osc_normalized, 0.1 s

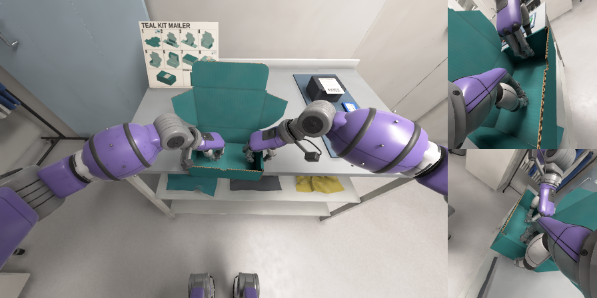R 439 -115 870, 9 -6 -99, 17 98 -4, 28, tips 15 25 124, 24 68 125, 6 68 125, -10 39 66. L 460 35 837, 5 2 -100, -50 87 -1, 0, tips 15 -46 123, 21 -51 124, 5 -47 123, -10 -43 56. Base. Head 0 54. Camera 148 0 1327, 58 0 -81, 0 -100 0

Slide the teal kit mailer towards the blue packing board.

[0.002, 0.001, 0.008, 0.000, 0.000, 0.000, 0.41, 0.000, 0.000, 0.000, 0.000, 0.000, 0.000, 0.000, 0.000, 0.000, 0.000, 0.000, 0.000, 0.000, 0.000, 0.000, 0.000, 0.000, 0.000, 1.00, 0.000, 0.000, 0.000, 0.000, 0.000, 0.000, 0.000, 0.000, 0.000, 0.000, 0.000, 0.000, 0.000, 0.000, 0.000, 0.000, 0.000]
